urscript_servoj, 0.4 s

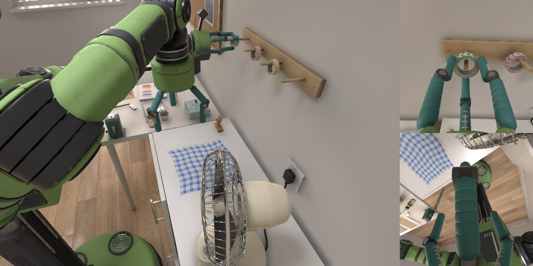R joints 136 27 -107 88 -51 98 -123, 440 -111 415, 0 0 -100, 0 -100 0, 102. L joints 73 45 -54 98 14 -54 -94, 715 244 448, 100 1 -4, 3 -87 49, 43. Torso joints 736. Camera 373 -543 739, 20 74 -65, 96 -28 -2
servoj([2.3671, 0.4794, -1.8696, 1.5329, -0.8839, 1.7032, -2.1483]) # right
rq_move(0) # right
servoj([1.2740, 0.7852, -0.9364, 1.7175, 0.2485, -0.9438, -1.6440]) # left
rq_move(148) # left
set_torso([0.736])

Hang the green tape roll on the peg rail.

servoj([1.2739, 0.7340, -0.9496, 1.6042, 0.2205, -0.8697, -1.6510]) # left
rq_move(171) # left
